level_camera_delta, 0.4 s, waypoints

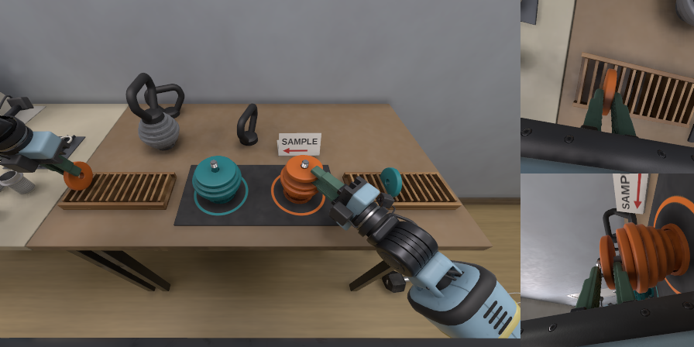R 127 363 297, -62 -1 79, 0 100 1, 19. L -452 370 320, 1 97 24, 100 -1 0, 13. Base. Head 0 50. Camera 1251, 0 77 64, 100 0 0

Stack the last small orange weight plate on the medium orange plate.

R524499474498499498505 L541423497508492475487 B500500500
